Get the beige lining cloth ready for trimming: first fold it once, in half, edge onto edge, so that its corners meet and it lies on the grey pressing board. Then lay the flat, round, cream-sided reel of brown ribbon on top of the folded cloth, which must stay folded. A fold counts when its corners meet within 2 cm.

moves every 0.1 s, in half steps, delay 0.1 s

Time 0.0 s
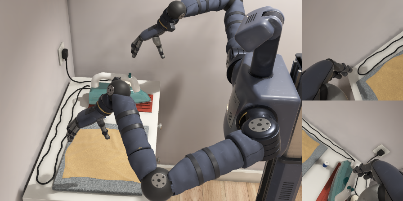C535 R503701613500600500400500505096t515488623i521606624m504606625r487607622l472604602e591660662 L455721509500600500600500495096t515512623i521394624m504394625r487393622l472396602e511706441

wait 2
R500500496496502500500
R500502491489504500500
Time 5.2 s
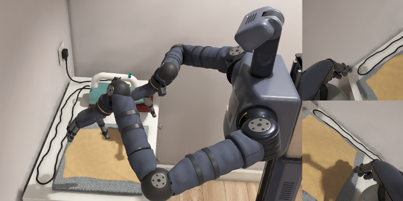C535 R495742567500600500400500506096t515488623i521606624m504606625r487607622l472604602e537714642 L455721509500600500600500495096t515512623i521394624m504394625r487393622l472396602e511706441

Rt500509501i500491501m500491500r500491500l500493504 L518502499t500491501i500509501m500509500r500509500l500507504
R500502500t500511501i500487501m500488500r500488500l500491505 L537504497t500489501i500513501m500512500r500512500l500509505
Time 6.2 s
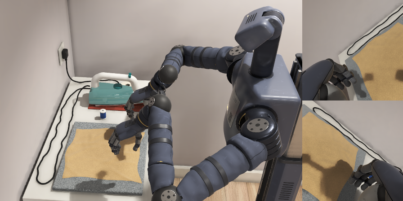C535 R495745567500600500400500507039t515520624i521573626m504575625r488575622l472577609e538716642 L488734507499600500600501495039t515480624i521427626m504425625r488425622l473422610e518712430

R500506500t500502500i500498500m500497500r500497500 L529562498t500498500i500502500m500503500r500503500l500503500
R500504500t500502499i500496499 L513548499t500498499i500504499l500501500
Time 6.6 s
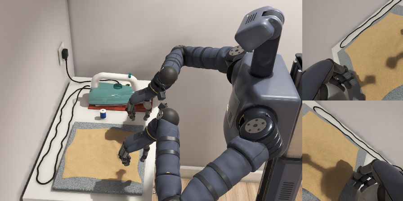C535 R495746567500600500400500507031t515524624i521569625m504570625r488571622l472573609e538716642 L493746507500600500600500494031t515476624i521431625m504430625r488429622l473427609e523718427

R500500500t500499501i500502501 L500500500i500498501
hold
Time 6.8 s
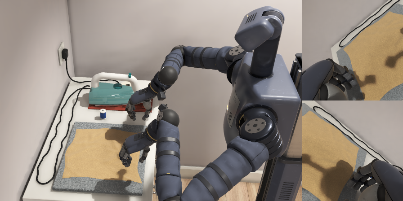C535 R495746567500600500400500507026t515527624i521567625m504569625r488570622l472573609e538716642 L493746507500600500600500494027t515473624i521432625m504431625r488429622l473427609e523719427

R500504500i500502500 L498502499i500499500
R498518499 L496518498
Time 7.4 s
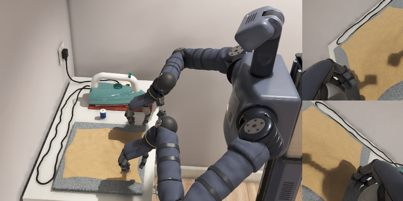C535 R494754566501600501400501506031t515524625i521570625m504570625r488570622l472573609e540719642 L492754506500600500600500494030t515476624i521430625m504431625r488430622l472428609e526722426

R498550499 L496548498499498502500e511514496
R498542499 L498540499
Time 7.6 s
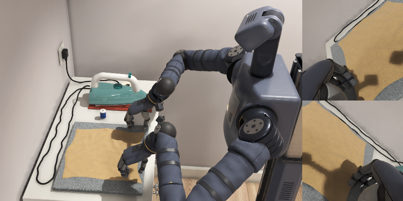C535 R494759566501600501400501506031t515524625i521570625m504570625r488570622l472573609e541722642 L492760506500600500600500494031t515476624i521430625m504431625r488430622l472428609e528724425

R498532499 L498532499
R501522498 L500522500
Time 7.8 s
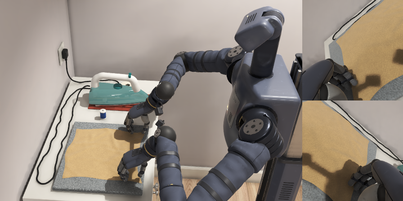C535 R493764566501600500400501506031t515524625i521570625m504570625r488570622l472573609e542724642 L492764506500600500600500495031t515476624i521430625m504431625r488430622l472428609e528725425

R500514500 L501514498
Lm500499500
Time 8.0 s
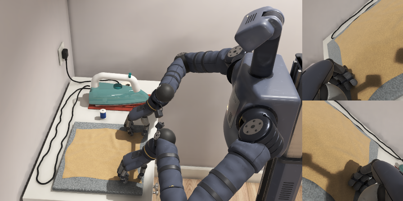C535 R493765566500600500400500506031t515524625i521570625m504569625r488570622l472573609e543725641 L491765506499600500600501495030t515476624i521430625m504431625r488430622l472428609e529726425

hold
hold
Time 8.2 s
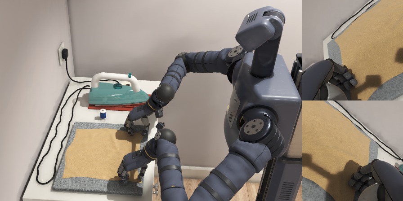C535 R494765566500600500400500506030t515524624i521570625m504569625r488570622l472573609e543725642 L492765506499600500600501495030t515475624i521430625m504430625r488430622l472428609e529726424

R500504500m500501500 L500504500
R500502500t500505500i500496500m500496500r500496500l500496500 L500502500t500497500i500504500m500504500r500504500l500504500
Ri500495500m500495500r500495500l500495500 Li500505500r500505500l500505500
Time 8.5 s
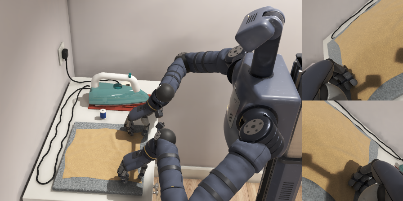C535 R494765566501600500400500506030t515524624i521570625m504570625r488570622l472572609e543725642 L492765506499600500600501495030t515475624i521430625m504430625r488430622l472428609e529726424

Rt500506500i500495500r500495500l500495500 L500500500t500496500i500505500m500505500r500505500l500505500
Rt500505500i500495500m500495500r500495500l500495500 Lt500496500i500505500m500505500r500505500l500505500
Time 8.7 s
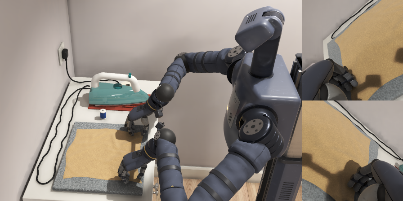C535 R493765566501600500400501506024t515527625i521566625m504566625r488567622l472569609e543725641 L492765506499600500600501495025t515473624i521434625m504434625r488433622l472431609e529726424

Rt500505500i500495500m500495500r500495500l500495500 Li500505500m500505500r500505500l500505500
Rt501505500i500495500m500495500r500495500l500495500 Lt500497500i500505500m500505500r500505500l500505500
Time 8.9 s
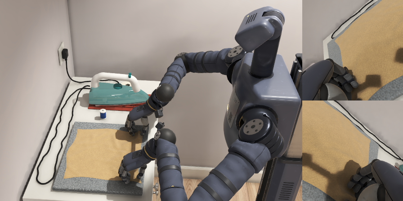C535 R494765566501600500400501506019t514529625i521563625m504563625r488564622l472566609e543725641 L492765506499600500600501495020t515471624i521436625m504436625r488436622l472434609e529726424

Rt501506500i500495500m500495500r500495500l500495500 Lt500497500i500505500m500505500r500505500l500505500
Rt500506500i500495500m500495500r500495500l500495500 Lt500496500i500506500m500505500r500505500l500505500
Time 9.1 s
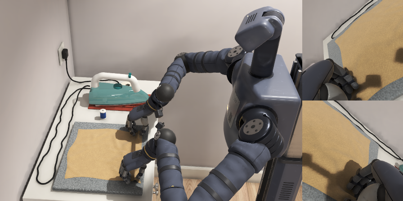C535 R494765566501600500400501506013t515532625i521560625m504560625r488561622l472563609e543725641 L492765506499600500600501495016t515470624i521439626m504439625r488439622l472437609e529726424

R500502500t500506500i500495500m500495500r500495500l500495500 Lt500496500i500506500m500505500r500505500l500505500
Rt500506500i500494500m500495500r500494500l500495500 Lt500496500i500506500m500505500r500505500l500505500
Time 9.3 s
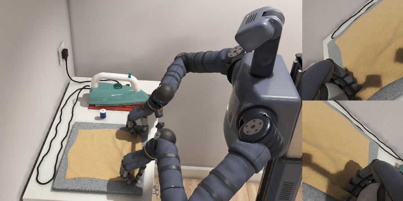C535 R494765566501600500400501506007t515535625i521557626m504557625r488558622l472560609e543725641 L492765506499600500600501495010t516468624i521442626m504443625r488442622l472440609e529726424

Rt500507500i500494500m500495500r500494500l500495500 Lt499496500i500506500m500505500r500505500l500505500
Rt500507500i500494500m500495500r500494500l500495500 L500502500t499496500i500506499m500505500r500505500l500505500
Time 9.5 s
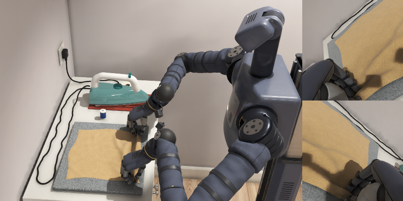C535 R494765566501600500400501506001t515538625i521554626m504554626r488554622l472557609e543725641 L492765506499600500600501495005t516465624i521446626m504446625r488445622l472443609e529726424

Rt500508499i500494498m500494499r500494500l501494500 Lt500496500i500507498m500505500r500506500l500505500
Rt500507499i500494498m500494499l501495500 Lt500495500m500505500r500506500l500505500
